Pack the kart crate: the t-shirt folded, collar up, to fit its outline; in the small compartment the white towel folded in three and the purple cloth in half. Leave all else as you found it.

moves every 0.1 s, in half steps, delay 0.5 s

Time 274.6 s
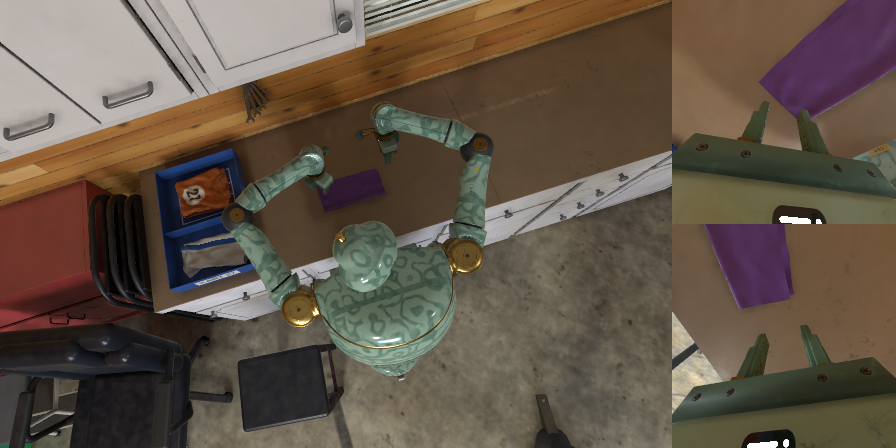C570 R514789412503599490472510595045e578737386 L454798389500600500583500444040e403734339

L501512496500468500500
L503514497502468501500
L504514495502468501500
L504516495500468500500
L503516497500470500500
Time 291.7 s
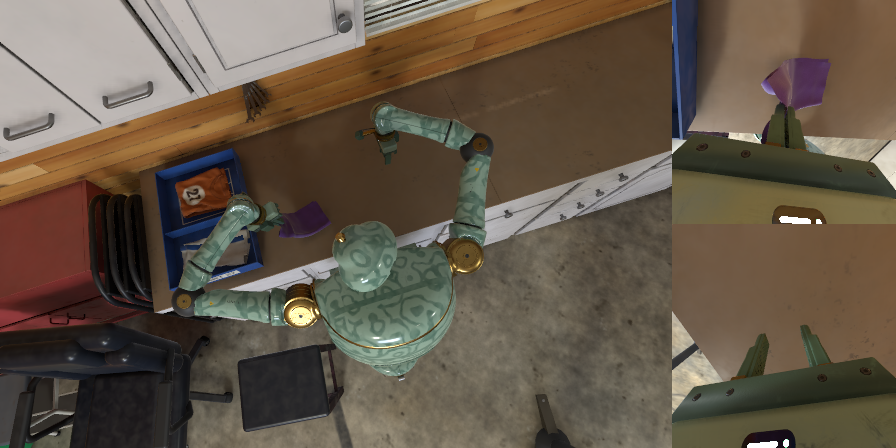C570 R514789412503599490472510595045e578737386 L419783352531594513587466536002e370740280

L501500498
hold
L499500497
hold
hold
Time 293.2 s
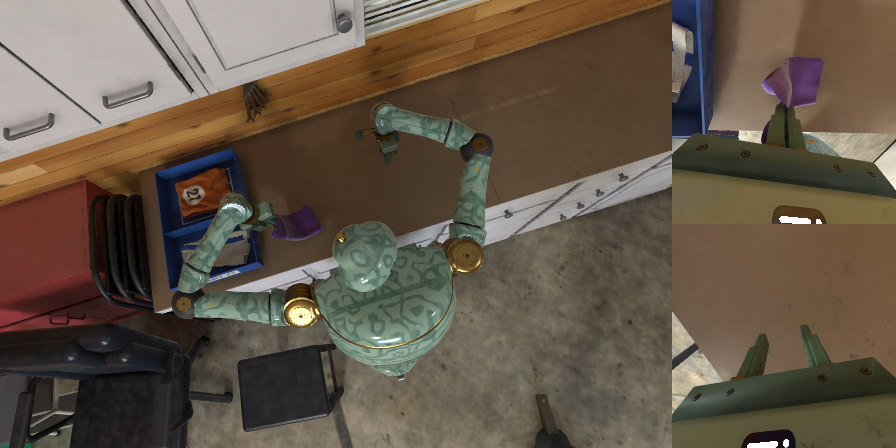C570 R514789412503599490472510595045e578737386 L415781351530595512589468533002e370740279

L461484490500502504500
L459488489500504504500
L457490490
L453492489499502504500
L452494486498502506500
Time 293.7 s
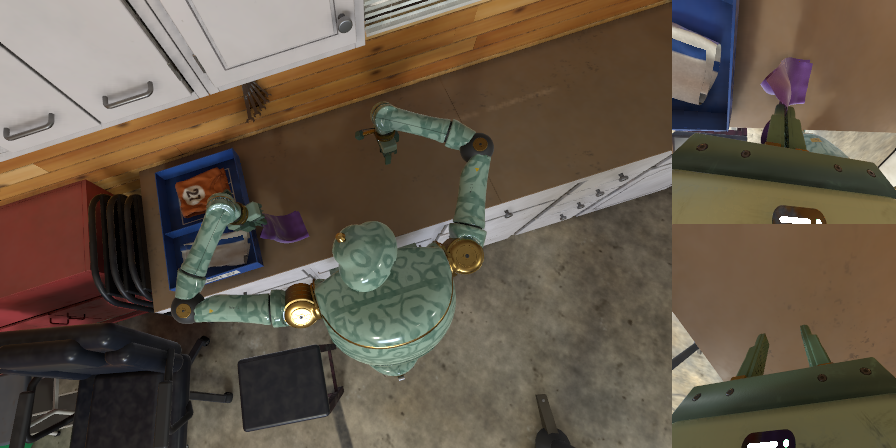C570 R514789412503599490472510595045e578737386 L406774349527595513591470530002e370741275

L450496485
L449496487499500504500
L447498486499500504500
L447498486498502506500
L447498486498502506500
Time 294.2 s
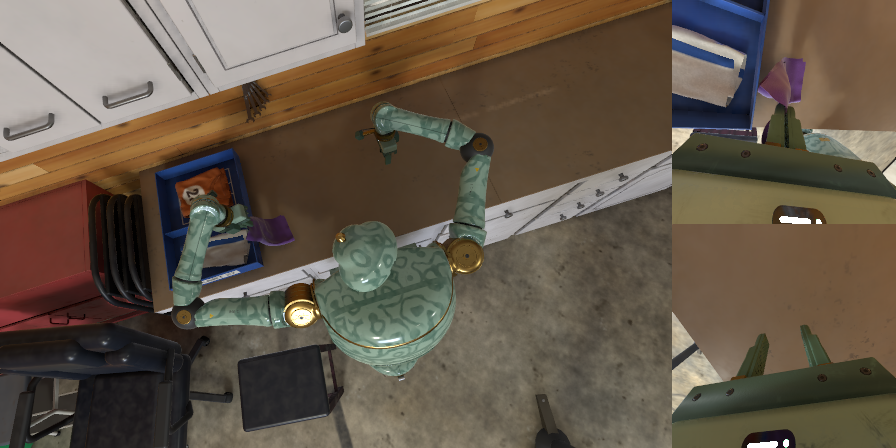C570 R514789412503599490472510595045e578737386 L395772346525596513592473528002e369744272

L447500486498500506500
L446504484498500506500
L446510484496500505500
L448514485496500505500
L449516487495502507500
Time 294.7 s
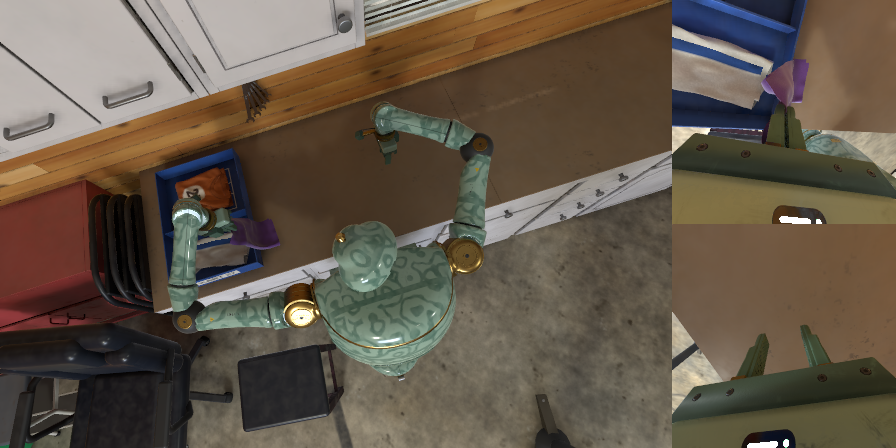C570 R514789412503599490472510595045e578737386 L381771342521597511593476527002e369746269

L451516488495502507500
L454518487496500505500
L456518486496500505500
L460518487
L462518488499500504500
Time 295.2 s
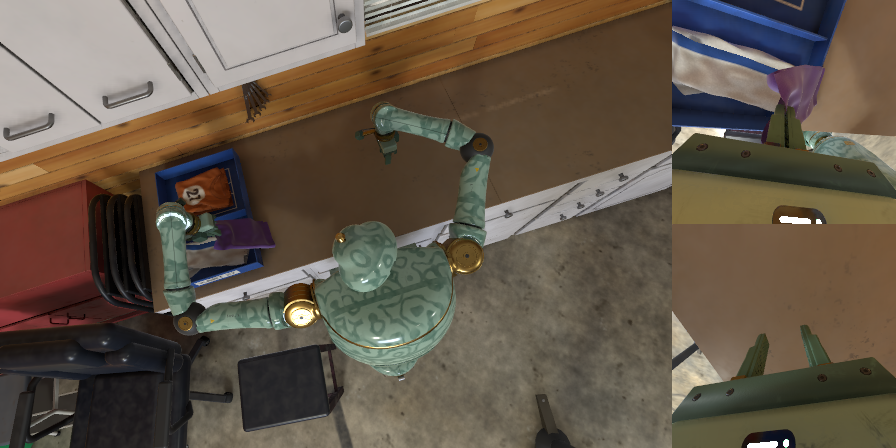C570 R514789412503599490472510595045e578737386 L367774339518598509594480528002e369747268

L463518490498500506500
L466520489
L469520491497500503500
L471520491
L473520492499500504500
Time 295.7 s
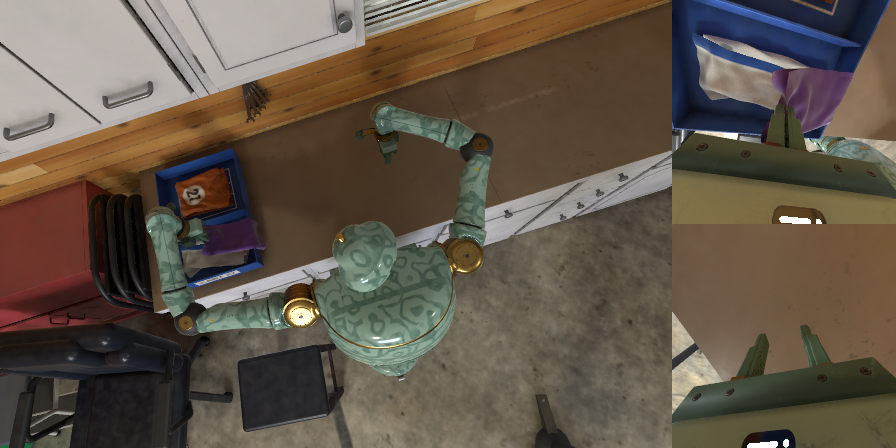C570 R514789412503599490472510595045e578737386 L356779336514599506595485528002e369749268

L476520491
R501498498 L479516492499500504500
L487510495
hold
hold
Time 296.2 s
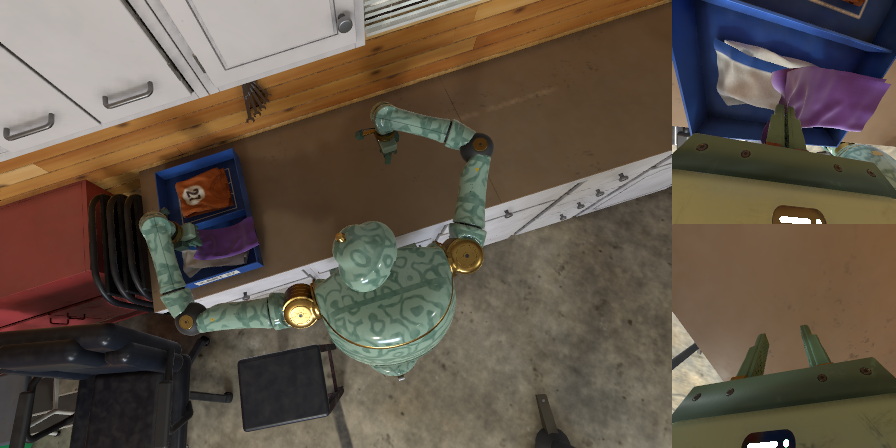C570 R514789412503599490472510595045e578737386 L348783334512599503595487528002e369750269

hold
hold
hold
L500496500
hold
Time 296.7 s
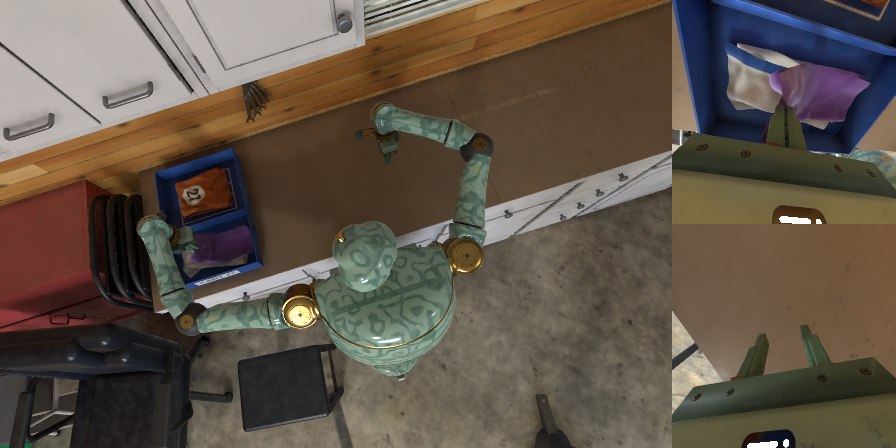C570 R514789412503599490472510595045e578737386 L343787333510599503595490528002e369750268

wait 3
L494506498
L484514496501500498500
L478518496
L478518496
L480520497
L482522497
